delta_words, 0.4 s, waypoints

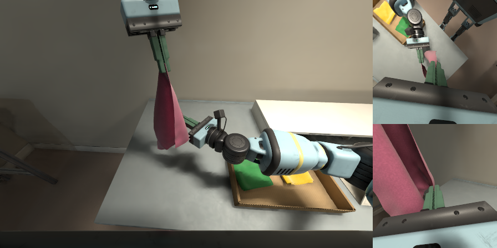R -9 345 360, -73 7 68, 68 0 74, 2. L -54 132 321, 18 93 -32, -87 0 -49, 2. Base. Head 0 46. Camera 574, 0 72 70, 100 0 0

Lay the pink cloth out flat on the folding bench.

R right 30 up 20 near 38 tipnear 7 ccw 19 tipright 8 close 2 L left 35 down 4 near 35 tipaway 4 cw 26 tipright 5 close 2 B500500500
